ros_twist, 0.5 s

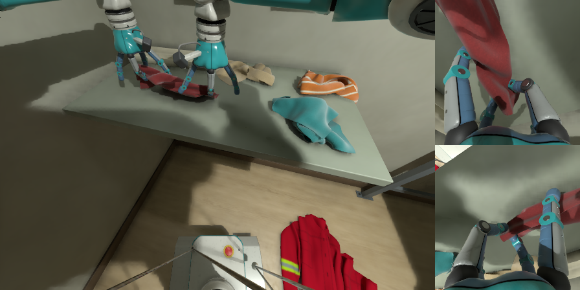R 521 20 825, 2 5 -100, 100 6 3, 1, tips 0 -7 120, 81 0 120, 0 7 119, -75 0 122. L 602 226 825, 1 -1 -100, -100 -4 -1, 0, tips 0 4 121, 75 0 122, 0 -10 119, -75 0 122. Base. Head 0 52. Camera 152 0 1053, 61 0 -79, 0 -100 0

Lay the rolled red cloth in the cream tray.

right_twist: {linear: {x: 0.016, y: 0.027, z: 0.036}, angular: {x: 0.05, y: -0.30, z: 0.00}}
right_gripper: {position: 0.000}
right_thumb: {thumb_x: 0.000, thumb_y: 0.000, thumb_z: 0.000}
right_index: {index_x: 0.000, index_y: 0.000, index_z: 0.000}
right_middle: {middle_x: 0.000, middle_y: 0.000, middle_z: 0.000}
right_ring: {ring_x: 0.000, ring_y: 0.000, ring_z: 0.000}
left_twist: {linear: {x: 0.004, y: 0.034, z: 0.037}, angular: {x: -0.06, y: -0.27, z: 0.00}}
left_gripper: {position: 0.000}
left_thumb: {thumb_x: 0.000, thumb_y: 0.000, thumb_z: 0.000}
left_index: {index_x: 0.000, index_y: 0.000, index_z: 0.000}
left_middle: {middle_x: 0.000, middle_y: 0.000, middle_z: 0.000}
left_ring: {ring_x: 0.000, ring_y: 0.000, ring_z: 0.000}
cmd_vel: {linear: {x: 0.000, y: 0.000}, angular: {z: 0.000}}
head: {pan: 0.00, tilt: 0.00}
